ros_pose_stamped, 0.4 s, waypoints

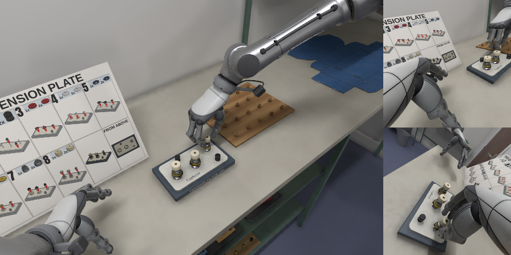R 558 -208 78, 1 0 -100, 20 98 0, 28, tips 15 28 134, 25 73 136, 7 73 135, -11 44 71. L 532 127 78, -6 -45 -89, -91 40 -15, 104, tips 9 10 133, 25 -112 135, 6 -113 135, -11 -113 131. Base. Camera 189 160 601, 56 -47 -68, -67 -74 -4
right_pose: {position: {x: 0.5584, y: -0.2075, z: 0.0783}, orientation: {x: 0.098, y: 0.995, z: -0.002, w: 0.004}}
right_gripper: {position: 0.0284}
right_thumb: {thumb_x: 0.0149, thumb_y: 0.0283, thumb_z: 0.1344}
right_index: {index_x: 0.0253, index_y: 0.0731, index_z: 0.1356}
right_middle: {middle_x: 0.0067, middle_y: 0.0727, middle_z: 0.1350}
right_ring: {ring_x: -0.0108, ring_y: 0.0436, ring_z: 0.0714}
left_pose: {position: {x: 0.5319, y: 0.1273, z: 0.0783}, orientation: {x: 0.517, y: -0.823, z: 0.182, w: 0.149}}
left_gripper: {position: 0.1037}
left_thumb: {thumb_x: 0.0088, thumb_y: 0.0099, thumb_z: 0.1331}
left_index: {index_x: 0.0249, index_y: -0.1125, index_z: 0.1348}
left_middle: {middle_x: 0.0065, middle_y: -0.1126, middle_z: 0.1353}
left_ring: {ring_x: -0.0114, ring_y: -0.1133, ring_z: 0.1313}
base: {forward: 0.0000, left: 0.0000, turn_left: 0.000}

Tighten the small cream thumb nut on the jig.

right_pose: {position: {x: 0.5571, y: -0.2076, z: 0.0785}, orientation: {x: -0.235, y: 0.972, z: -0.002, w: 0.000}}
right_gripper: {position: 0.0285}
right_thumb: {thumb_x: 0.0149, thumb_y: 0.0290, thumb_z: 0.1344}
right_index: {index_x: 0.0258, index_y: 0.0738, index_z: 0.1351}
right_ring: {ring_x: -0.0108, ring_y: 0.0436, ring_z: 0.0715}
left_pose: {position: {x: 0.5323, y: 0.1270, z: 0.0780}, orientation: {x: 0.517, y: -0.823, z: 0.183, w: 0.150}}
base: {forward: 0.0000, left: -0.0001, turn_left: 0.000}
